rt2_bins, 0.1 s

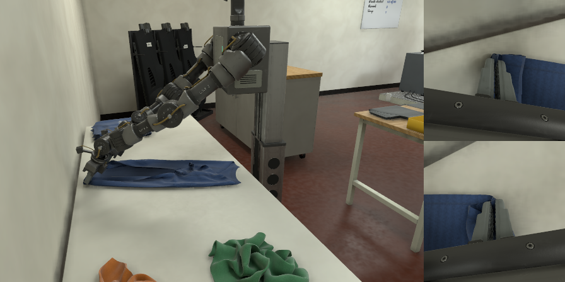R 709 -25 819, 61 -2 -79, -3 -100 0, 6. L 753 146 820, 51 -16 -84, -29 -96 0, 4. Base. Camera 380 1375 1446, -14 -92 -36, -99 16 -2

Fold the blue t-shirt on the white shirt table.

0 128 128 128 128 128 128 240 128 128 128 128 128 128 244 128 128 128
